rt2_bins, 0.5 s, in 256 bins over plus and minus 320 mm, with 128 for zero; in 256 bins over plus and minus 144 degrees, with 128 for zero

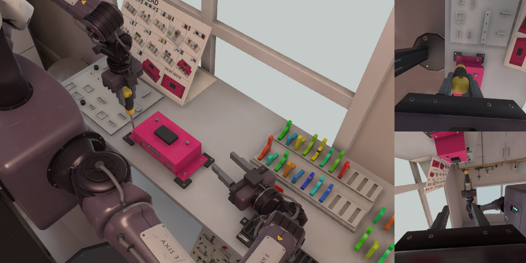R 374 -269 237, 14 99 -6, -99 14 4, 50. L 373 117 198, 0 0 -100, 100 0 0, 31. Base. Camera -76 -599 1038, 46 44 -77, 69 -73 0

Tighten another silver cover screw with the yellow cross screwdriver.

0 128 128 128 128 128 128 138 129 128 128 128 128 172 255 128 128 128
